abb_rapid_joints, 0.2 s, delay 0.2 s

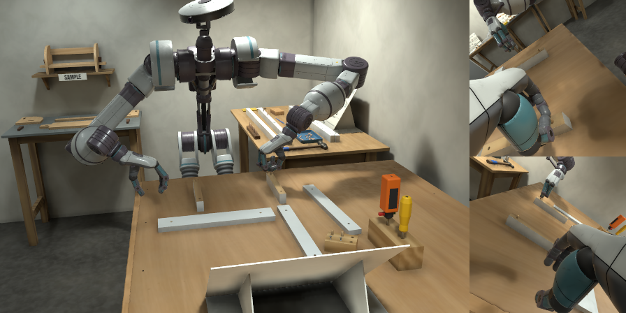R joints 45 47 -14 107 93 -88 -60, 589 -269 874, 0 14 -99, 1 99 14, 50, tips 22 22 153, 30 93 155, 6 93 154. L joints 95 77 -94 131 92 -41 -39, 456 215 848, 3 -1 -100, -12 99 -1, 0, tips 24 -50 132, 29 -64 134, 9 -54 81. Torso joints 451. Base. Camera 2153 -199 1496, -94 15 -31, 16 99 -3
T_ROB_R: MoveAbsJ [45.1,46.8,-13.7,107.1,93.2,-88.4,-59.7], vmax, fine, tool0;
T_ROB_R: g_MoveTo 50.3;
T_ROB_R: Set_thumb [21.8,22.4,152.8];
T_ROB_R: Set_index [29.7,93.2,154.5];
T_ROB_R: Set_middle [5.8,93.0,154.2];
T_ROB_L: MoveAbsJ [94.6,77.1,-94.2,130.9,91.9,-41.5,-39.2], vmax, fine, tool0;
T_ROB_L: g_MoveTo 0.0;
T_ROB_L: Set_thumb [23.7,-50.2,131.9];
T_ROB_L: Set_index [28.6,-63.5,133.6];
T_ROB_L: Set_middle [9.0,-54.3,80.9];
Set_torso [450.6];
Set_base [0.0,0.0,0.0];

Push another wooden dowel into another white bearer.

T_ROB_R: MoveAbsJ [45.5,46.7,-13.8,106.8,93.1,-88.6,-59.7], vmax, fine, tool0;
T_ROB_R: g_MoveTo 50.0;
T_ROB_R: Set_thumb [21.9,22.4,152.8];
T_ROB_R: Set_index [29.6,92.5,154.5];
T_ROB_R: Set_middle [5.8,92.8,154.4];
T_ROB_L: MoveAbsJ [92.9,76.0,-95.0,129.5,90.3,-39.9,-39.6], vmax, fine, tool0;
T_ROB_L: g_MoveTo 0.5;
T_ROB_L: Set_thumb [27.9,-73.2,118.7];
T_ROB_L: Set_index [32.1,-43.6,120.3];
T_ROB_L: Set_middle [8.9,-55.3,79.1];
Set_torso [449.8];
Set_base [-0.1,-0.3,0.0];
